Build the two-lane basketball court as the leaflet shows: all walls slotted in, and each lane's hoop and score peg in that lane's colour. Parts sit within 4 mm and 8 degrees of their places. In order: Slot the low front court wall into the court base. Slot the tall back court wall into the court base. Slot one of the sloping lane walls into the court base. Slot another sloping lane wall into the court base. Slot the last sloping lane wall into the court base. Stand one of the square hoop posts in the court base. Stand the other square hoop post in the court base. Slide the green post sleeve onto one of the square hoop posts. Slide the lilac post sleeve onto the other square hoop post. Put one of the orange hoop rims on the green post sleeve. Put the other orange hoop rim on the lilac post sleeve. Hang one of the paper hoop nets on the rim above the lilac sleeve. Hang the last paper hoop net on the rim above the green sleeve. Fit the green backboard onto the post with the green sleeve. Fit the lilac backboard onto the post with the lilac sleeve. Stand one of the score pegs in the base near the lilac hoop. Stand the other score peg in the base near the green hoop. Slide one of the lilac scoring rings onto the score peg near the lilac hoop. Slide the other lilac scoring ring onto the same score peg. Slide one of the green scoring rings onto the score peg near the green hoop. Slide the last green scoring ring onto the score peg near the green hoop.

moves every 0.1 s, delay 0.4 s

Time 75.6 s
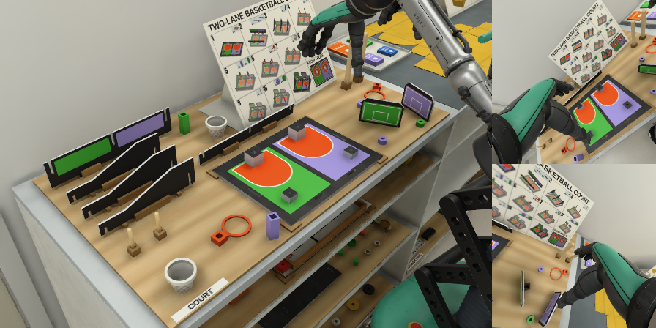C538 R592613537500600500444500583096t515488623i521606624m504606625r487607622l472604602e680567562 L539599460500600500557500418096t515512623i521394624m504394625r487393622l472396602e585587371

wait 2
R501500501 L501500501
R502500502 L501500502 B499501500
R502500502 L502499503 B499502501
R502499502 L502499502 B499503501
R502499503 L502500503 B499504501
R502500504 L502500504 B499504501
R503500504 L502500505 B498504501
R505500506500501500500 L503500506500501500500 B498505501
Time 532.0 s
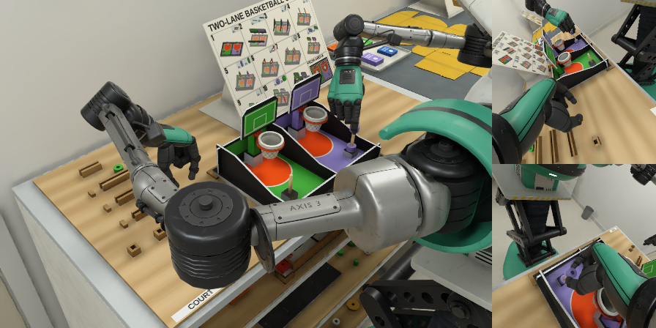C538 R559649480517598495475499403009t515530624i515563625m506545564r490542557l478541552e635614512 L465644424510599490431500428013t515473624i515432625m507456574r490459566l479461559e486597344

R500501500
hold
R500500500
hold
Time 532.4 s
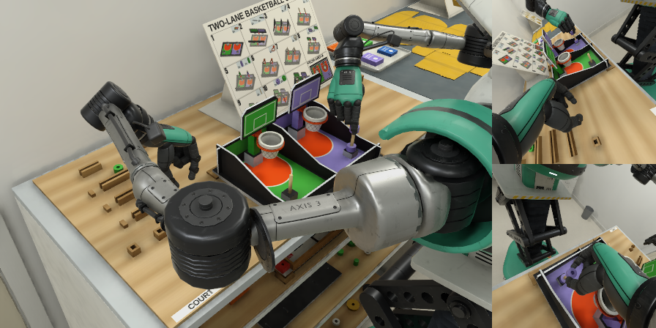C538 R559650480517598495475499403009t515530624i515563625m506545564r490542557l478541552e635614511 L465644424510599490431500428013t515473624i515432625m507456574r490459566l479461559e486597344

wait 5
R501500500
R501501499
R500502499
R500502500
R500502500
hold
R500501500
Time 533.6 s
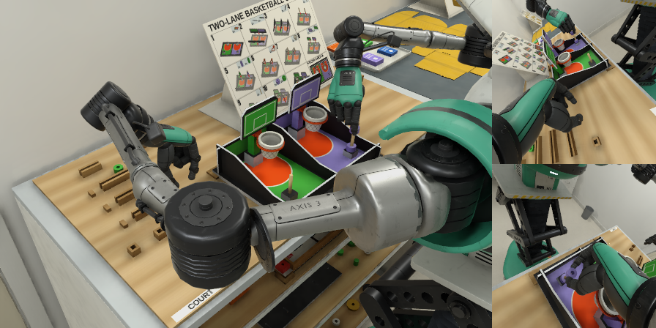C538 R559651480517598495475499403009t515530624i515563625m506545564r490542557l478541552e635615511 L465644424510599490431500428013t515473624i515432625m507456574r490459566l479461559e486597344

R500502500
hold
hold
hold
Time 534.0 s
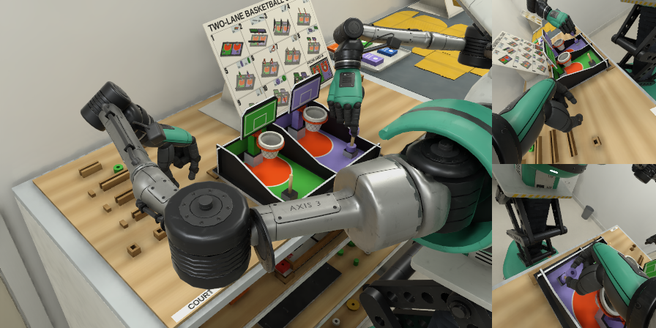C538 R559652480517598495475499403009t515530624i515563625m506545564r490542557l478541552e635615511 L465644424510599490431500428013t515473624i515432625m507456574r490459566l479461559e486597344

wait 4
R500502500
R500504499
R500506499
R500506500
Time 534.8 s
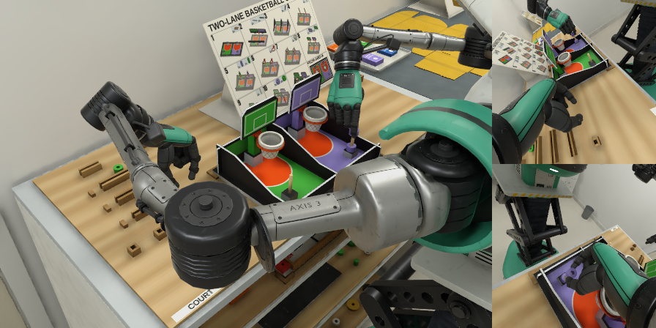C538 R559652480517598495475499403009t515530624i515563625m506545564r490542557l478541552e636615511 L465644424510599490431500428013t515473624i515432625m507456574r490459566l479461559e486597344

R500507500
R500507499
R500508500
R500507500
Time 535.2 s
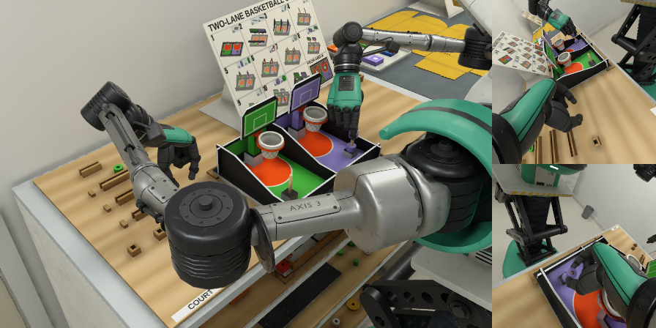C538 R559654480517598495475499403009t515530624i515563625m506545564r490542557l478541552e636616511 L465644424510599490431500428013t515473624i515432625m507456574r490459566l479461559e486597344

R500506500
R500506500
R500505500
R501503499
